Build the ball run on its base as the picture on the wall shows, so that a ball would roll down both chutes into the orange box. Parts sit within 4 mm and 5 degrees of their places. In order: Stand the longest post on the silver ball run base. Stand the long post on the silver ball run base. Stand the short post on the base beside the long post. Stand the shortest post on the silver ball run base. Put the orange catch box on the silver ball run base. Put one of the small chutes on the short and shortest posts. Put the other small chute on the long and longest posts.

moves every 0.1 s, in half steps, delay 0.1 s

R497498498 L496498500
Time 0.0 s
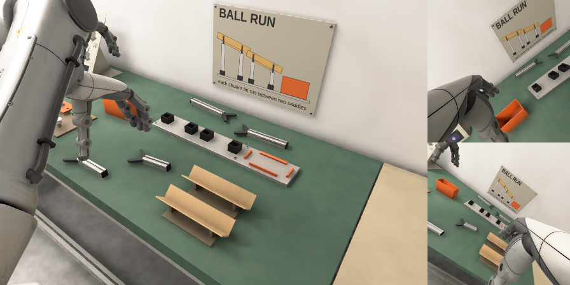C536 R455578363499600501560500580104t509490633i525612635m507613635r489613631e451554260 L414584478499600499440499420103t509510633i525388635m506387635r489387631e315540484

E490499
E466495
R497498501 L498498499 E431491
E399486
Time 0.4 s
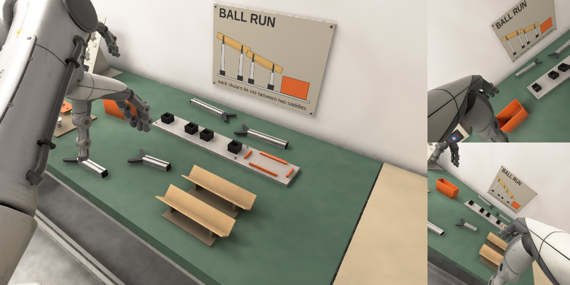C536 R455578363499600501560500580104t509490633i525612635m507613635r489613631e451554260 L414584478499600499440499420103t509510633i525388635m506387635r489387631e315540484

E378483
E374483
E389485
E420489
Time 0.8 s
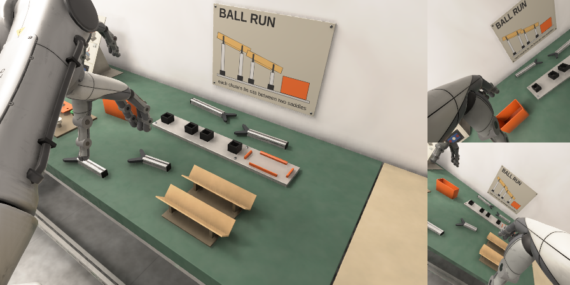C536 R456578363499600500560500580104t509490633i525612635m507613635r489613631e451554260 L414584478499600499440499420103t509510633i525388635m506387635r489387631e315540484

hold
hold
hold
hold
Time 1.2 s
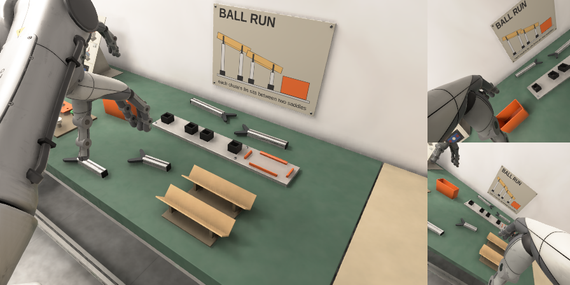C536 R455578363499600500560500580104t509490633i525612635m507613635r489613631e451554260 L414584478499600499440499420103t509510633i525388635m506387635r489387631e315540484

hold
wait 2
B501498500
B504491500
B507480500
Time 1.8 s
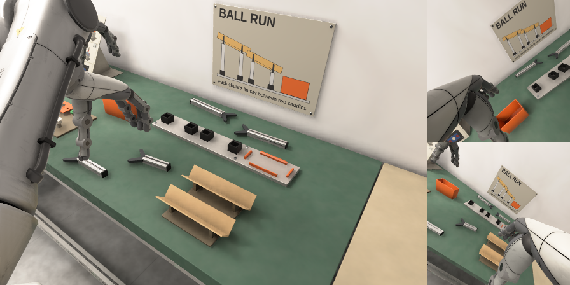C536 R456578363499600500560500580104t509490633i525612635m507613635r489613631e451554260 L414584478500600499440499420103t509510633i525388635m506387635r489387631e315540484

B511469500
B515459500
B519451500
B521444500
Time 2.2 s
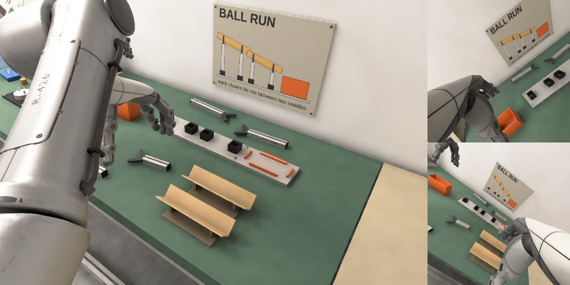C536 R470578359499600500560500580104t509490633i525612635m507613635r489613631e463554257 L428584474500600499440499420103t509510633i525388635m506387635r489387631e327540480

B523439500
B524436500
B524435500
B524436500
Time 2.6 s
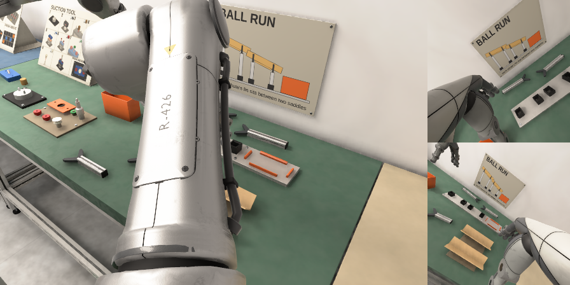C536 R496578351499600501560500580104t509490633i525612635m507613635r489613631e488554249 L455584466499600499440499420103t509510633i525388635m506387635r489387631e352540473

B523438500
B522442500
B519448500
B516457500
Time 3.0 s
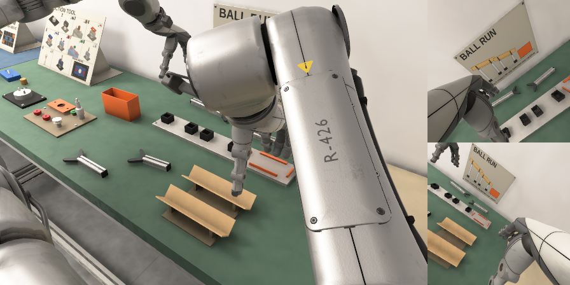C536 R522579343499600501560500580104t509490633i525612635m507613635r489613631e514553241 L480584458499600499440499420103t509510633i525388635m506387635r489387631e378540465

B513466500
B509476499
B505486500
hold
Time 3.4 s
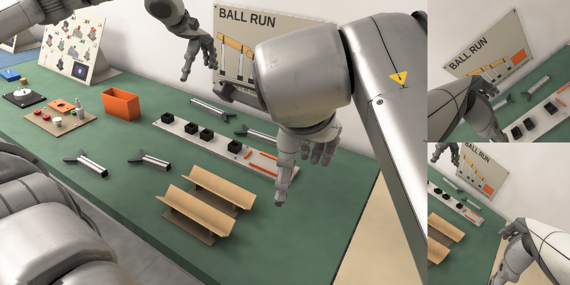C536 R535579339499600500561500580104t509490633i525612635m507613635r489613631e530553236 L494584454499600499440499420103t509510633i525388635m506387635r489387631e393540460

R494496499
hold
hold
hold
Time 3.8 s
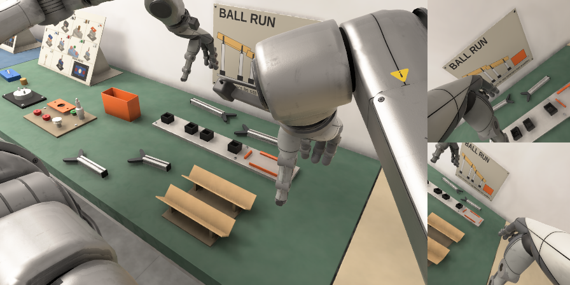C536 R535578339499600500560500580104t509490633i525612635m507613635r489613631e531553236 L493584454500600499440499420103t509510633i525388635m506387635r489387631e394540460

hold
hold
hold
R496498499
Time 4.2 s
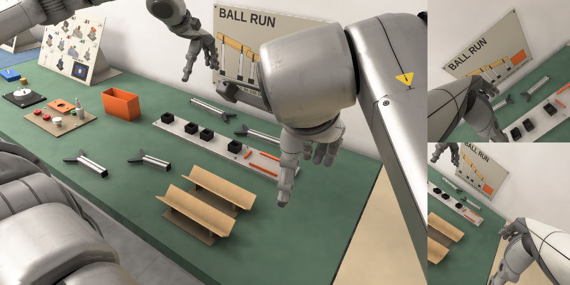C536 R535578339499600501560500580104t509490633i525612635m507613635r489613631e531554236 L494584454499600499440499420103t509510633i525388635m506387635r489387631e395540460

R498508498e500506500 L498508498e504512499
R498522498e500520502 L498522498e504526499
R498538500e500536502 L498540498e504540499
R498550500e500546500 L498550500e502550500
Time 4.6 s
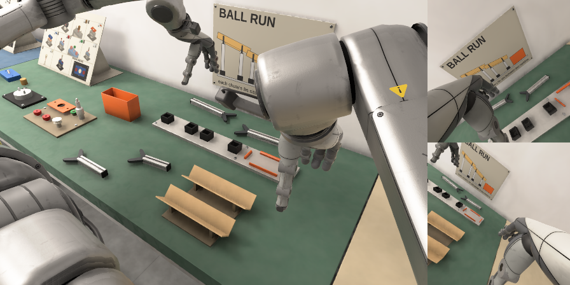C536 R535582338499600500560500580104t509490633i525612635m507613635r489613631e531556236 L494587453499600499440499420103t509510633i525388635m506387635r489387631e395542460

R498554498e500550500 L498554500e502554500
R496552499e500548500 L496552501e502554500
R496546499e500546502 L496548499e502552500
R496544499e500544502 L496544499e502550500
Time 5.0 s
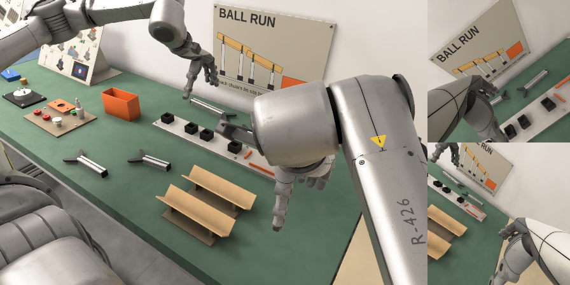C536 R535593339499600500560500580104t509490633i525612635m507613635r489613631e531566236 L494599454499600499440499420103t509510633i525388635m506387635r489387631e395552460

R498540498e500542502 L498540498e504546499
R498530498e501532504 L498530498e504540499
Re501516504 Le504522499
L496502501
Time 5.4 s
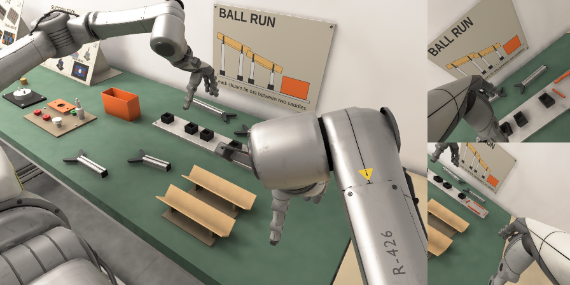C536 R535601338499600500560500580104t509490633i525612635m507613635r489613631e531576236 L494606453499600499440499420103t509510633i525388635m506387635r489387631e395562460

hold
hold
R498500500
E501500
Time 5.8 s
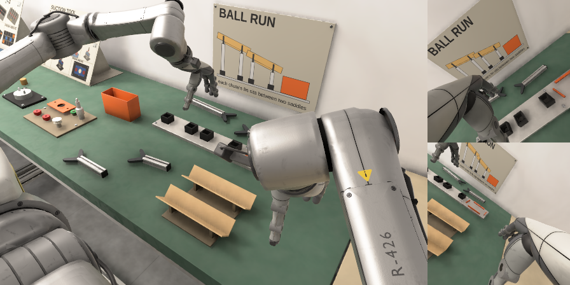C536 R535601338499600501560500580104t509490633i525612635m507613635r489613631e531576236 L493606454499600499440499420103t509510633i525388635m506387635r489387631e394562460

E514500
E540501
E573502
E606504
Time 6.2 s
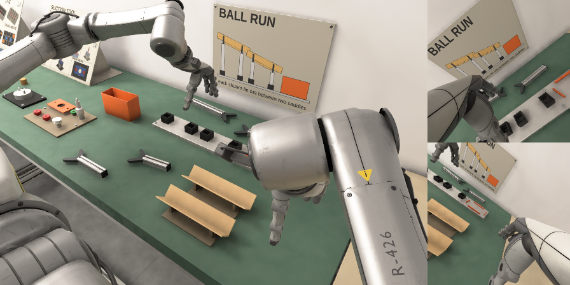C536 R535601339499600500560500580104t509490633i525612635m507613635r489613631e531576236 L493606454499600499440499420103t509510633i525388635m506387635r489387631e394562460

E632504
E647505
E649505
E638504
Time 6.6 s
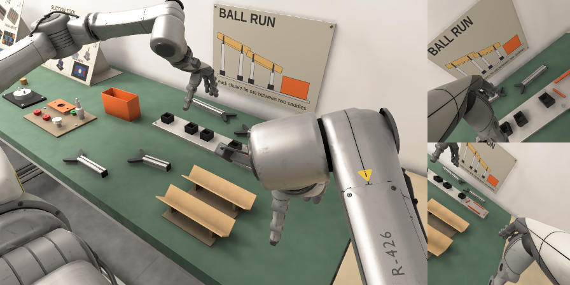C536 R535601339499600500560500580104t509490633i525612635m507613635r489613631e531576236 L494606454499600499440499420103t509510633i525388635m506387635r489387631e394562460

E615503
E583502
hold
hold
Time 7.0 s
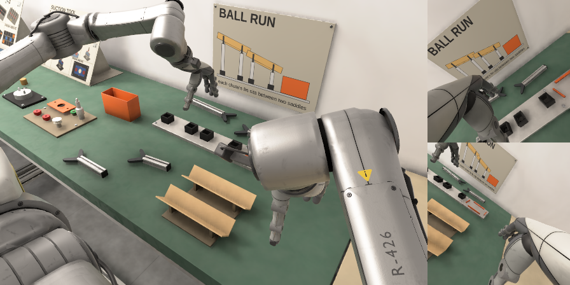C536 R535601339499600501560500580104t509490633i525612635m507613635r489613631e531576236 L493606454499600499440499420103t509510633i525388635m506387635r489387631e394562460

hold
hold
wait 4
Lr500505501
Lr499529498
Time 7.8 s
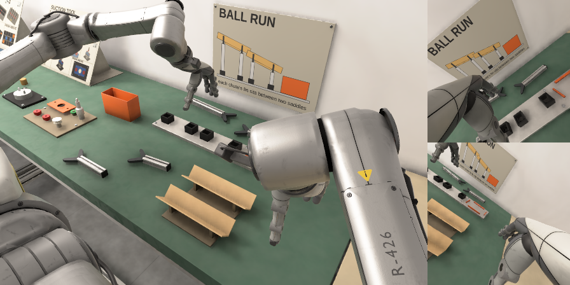C536 R535601339499600501560500580104t509490633i525612635m507613635r489613631e531576236 L494606454499600499440499420103t509510633i525388635m506387635r489387631e395562460

Li501500500r499563474
Lr501561447
Lr505533448
Lr502506470
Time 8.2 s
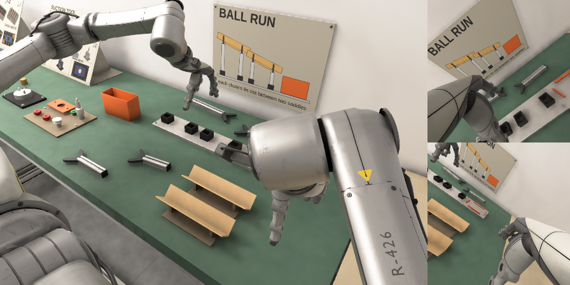C536 R535601339499600500560500580104t509490633i525612635m507613635r489613631e531576236 L493606454499600499440499420103t509510633i526388635m506387635r490455592e395562460

Lr500502491
Lr500501495
L499498508501500502500t501495501i500503501m500503500
L502500529504502505500t501492501i500507501m500506500
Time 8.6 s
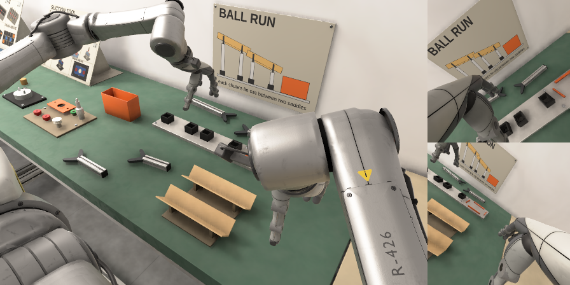C536 R535601339499600501560500580104t509490633i525612635m507613635r489613631e531576236 L494606454499600499440499420103t509510633i526388635m506387635r489457573e395562460

L509502551506502508500t502490500i500510500m500509500
L514508567509502508500t502490500i500510500m500510500
L517514575511502512500t502490500i500509499m500511500
L517520582513504513500t502490500i500509500m500511500
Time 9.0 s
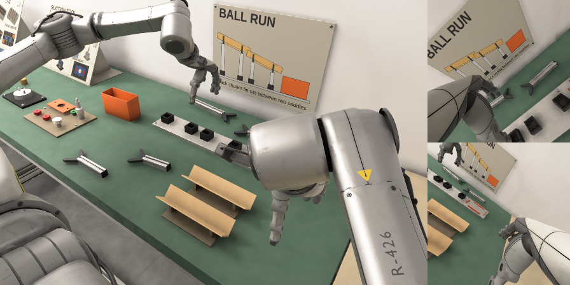C536 R535601339499600500560500580104t509490633i525612635m507613635r489613631e531576236 L496608465493600504439499421082t511497634i526400636m506398635r489457572e397562459

L518526582513504513500t502490500i500510500m500511500
L519534581514504512500t502489500i500510500m500511500
L523538576515504513500t501491500i500511500m500511500
L523542570515502513500t500494500i500503500m500503500r500500499
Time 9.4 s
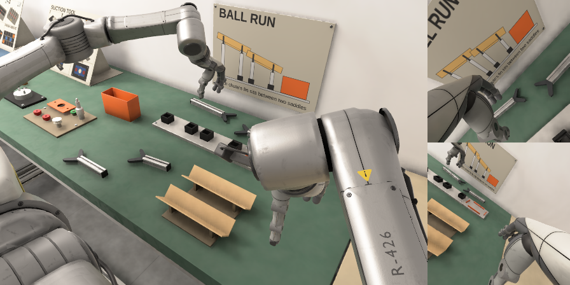C536 R535601339499600500560500580104t509490633i525612635m507613635r489613631e531576236 L500614482483598512437499422055t513484634i526413636m506413635r489457572e403564456

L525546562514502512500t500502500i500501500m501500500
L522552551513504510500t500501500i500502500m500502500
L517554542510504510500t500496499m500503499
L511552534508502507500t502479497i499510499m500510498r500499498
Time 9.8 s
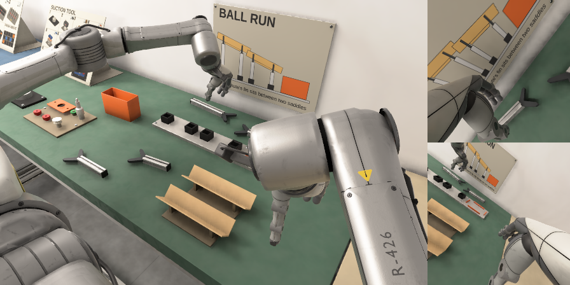C536 R535601339499600500560500580104t509490633i525612635m507613635r489613631e531576236 L505624495474594520435498424050t513483634i526417636m507416635r489457571e414569451

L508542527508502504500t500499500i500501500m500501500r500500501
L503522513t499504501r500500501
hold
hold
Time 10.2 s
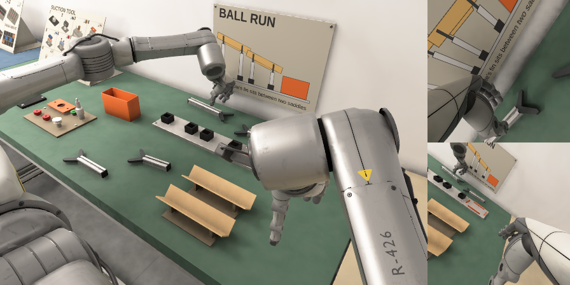C536 R535601339499600500560500580104t509490633i525612635m507613635r489613631e531576236 L507631499471593524435499424043t514478634i526419636m507419635r489457571e420573448

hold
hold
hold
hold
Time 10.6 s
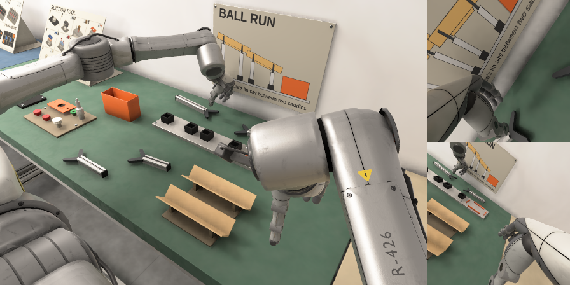C536 R535601339499600501560500580104t509490633i525612635m507613635r489613631e531576236 L507631499471593524435500424045t514480634i526419636m507418635r489457571e419573448

hold
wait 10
L470500507
L445500517
L427500523500502500500e430506541
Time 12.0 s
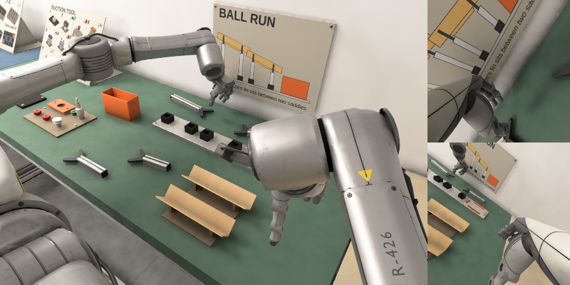C536 R535601338499600501560500580104t509490633i525612635m507613635r489613631e531576236 L506631500471593524434500424045t514480634i526419636m507418635r489457571e417573449

L427500523
L433504521497502500500
L443506518497502500500
L458516512
